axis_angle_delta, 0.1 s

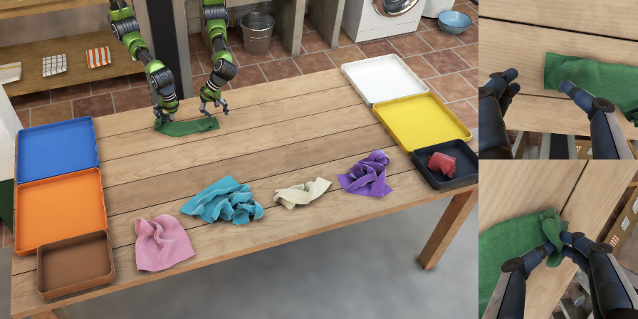R 484 -127 60, -37 -28 -88, -70 -54 47, 4, tips 0 -11 146, 12 10 148, -12 9 147. L 545 83 67, 0 0 -100, 3 -100 0, 57, tips 0 10 146, 12 -64 147, -12 -64 147. Base. Camera 1978 -249 1393, -64 20 -74, 31 95 0

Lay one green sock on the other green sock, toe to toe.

right position: 0.3 0.4 -1.9; rotation: -0.61 0.79 0.00 1.9; gripper: 0.0; thumb: 0.0 1.0 -0.4; index: 0.0 -0.9 -0.4; middle: 0.0 -0.8 -0.3
left position: 0.0 0.0 0.0; gripper: 5.8; thumb: 0.0 0.0 0.0; index: 0.0 0.1 0.0; middle: 0.0 0.0 0.0
base: 0.0 0.0 0.0
